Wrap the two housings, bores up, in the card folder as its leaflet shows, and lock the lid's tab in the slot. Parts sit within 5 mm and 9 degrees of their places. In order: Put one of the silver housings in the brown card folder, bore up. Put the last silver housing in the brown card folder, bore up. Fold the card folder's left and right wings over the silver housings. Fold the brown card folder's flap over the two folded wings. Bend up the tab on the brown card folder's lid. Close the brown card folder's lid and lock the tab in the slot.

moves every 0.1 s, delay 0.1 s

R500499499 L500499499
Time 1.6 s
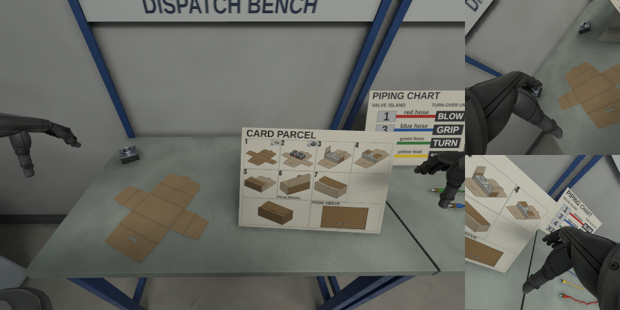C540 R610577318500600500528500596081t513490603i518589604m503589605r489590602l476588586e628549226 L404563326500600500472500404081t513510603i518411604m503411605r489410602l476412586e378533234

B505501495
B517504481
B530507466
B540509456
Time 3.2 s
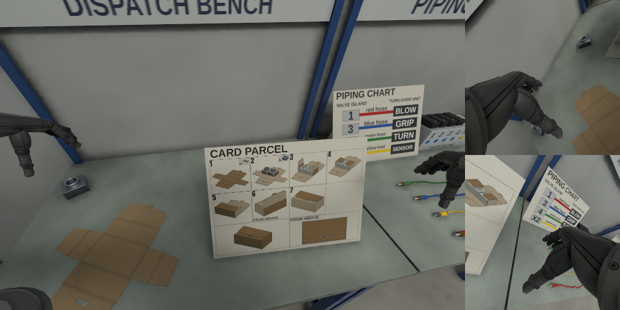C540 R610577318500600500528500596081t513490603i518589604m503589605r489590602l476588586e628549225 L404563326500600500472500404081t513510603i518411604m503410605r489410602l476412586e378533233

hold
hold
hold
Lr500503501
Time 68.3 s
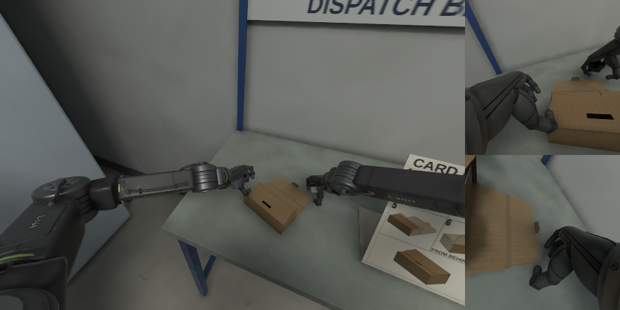C540 R569630351501600492496508600026t514513590i513566592m505537562r492534555l482533550e605549274 L516619354557582497466520408026t517487590i513434591m505463562r492466555l483467550e411581310

hold
hold
hold
R500504498 Lt499501499
R500509497
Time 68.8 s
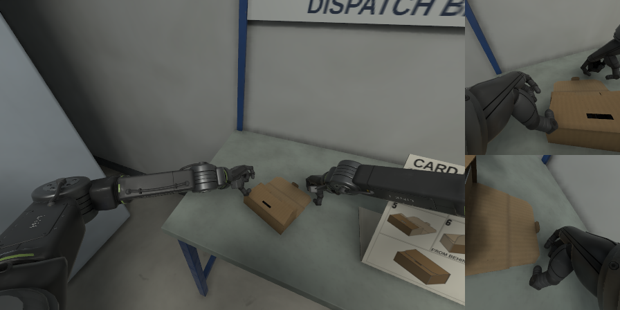C540 R569630351501600491496509600026t514513590i513566592m505537562r492534555l482533550e605549274 L516619354557582497466520408026t517487590i513434591m505463562r492466555l483467550e411581310

R500510497
R500508498
R498504497 Lt499501500
R497503495
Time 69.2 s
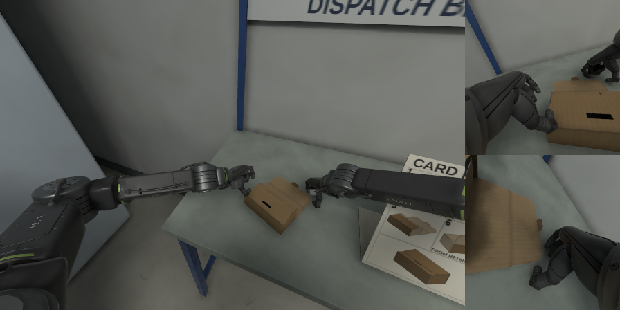C540 R569633350501600492496508600026t514513590i513565591m505537562r492534555l482533550e605550275 L516619354557582497466520408026t517487590i513434591m505463562r492466555l483467550e411582310

R495502494i500500501
R495502494
R496501495 Lt499500500
R497499496
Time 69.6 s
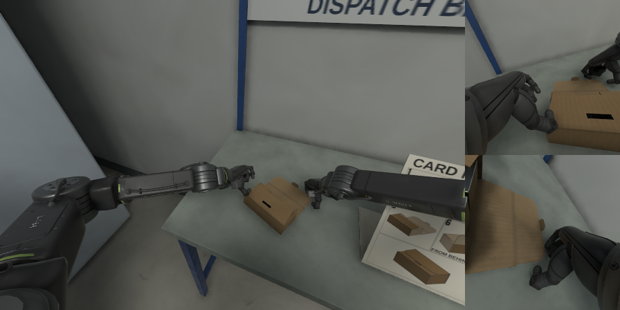C540 R568633349501600492496508600026t514513590i513566591m505537562r492534555l482533550e605551274 L516619354557582497466520408026t517487590i513434591m505463562r492466555l483467550e411582310

R497496497
R497492497i500498501
R497487497
R496483496i501496499
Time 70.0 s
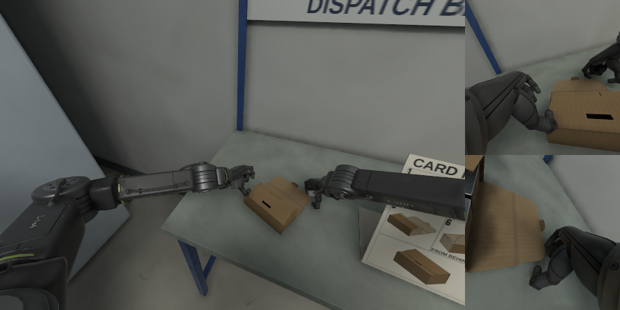C540 R567631349501600492496508600027t514513590i513568592m505537562r492534555l482533550e605550274 L516619354557582497466520408026t517487590i513434591m505463562r492466555l483467550e411581310

R495482495i501495499
R493481494
R492482493i501493498
R491484492
